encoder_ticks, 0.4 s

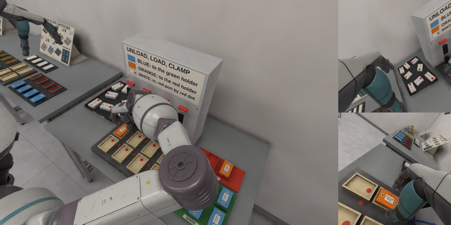R joints -16 137 57 114 136 -44 -41, 633 -47 74, -1 -1 -100, 2 100 -1, 62, tips 21 16 153, 30 99 155, 6 99 155. L joints 155 57 -57 112 95 -115 55, 556 272 441, 0 0 -100, -100 0 0, 119, tips 21 14 152, 30 -130 154, 6 -130 154. Torso joints 255. Base. Camera 224 -557 795, 62 35 -70, 54 -84 6
1863,3604,2692,3350,3592,1546,1577,62,21,16,153,30,99,155,6,99,155,3817,2695,1398,3320,3129,735,2670,119,21,14,152,30,-130,154,6,-130,154,255,0,0,2048

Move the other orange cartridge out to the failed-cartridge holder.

1840,3609,2708,3351,3573,1563,1588,62,21,16,153,30,99,155,6,99,155,3817,2695,1398,3319,3129,736,2669,119,21,14,152,30,-130,154,6,-130,154,255,0,0,2048
